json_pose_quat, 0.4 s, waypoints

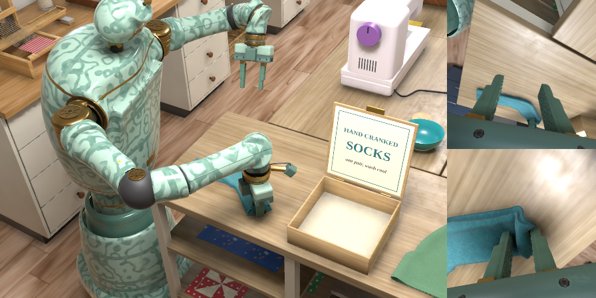R 577 -195 875, -4 6 -100, 59 -81 -7, 23. L 444 192 995, 1 -42 -91, 100 3 0, 46. Base. Camera 931 -1200 1945, -31 71 -63, 94 34 -8
{"right": {"position": [0.577, -0.195, 0.875], "rotation": [0.033, -0.951, -0.309, 0.009], "gripper": 0.023}, "left": {"position": [0.444, 0.192, 0.995], "rotation": [0.154, 0.681, 0.700, -0.150], "gripper": 0.046}, "base": [0.000, 0.000, 0.000]}

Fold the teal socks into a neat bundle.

{"right": {"position": [0.575, -0.192, 0.873], "rotation": [0.033, -0.951, -0.308, 0.013], "gripper": 0.006}, "left": {"position": [0.445, 0.192, 0.995]}}
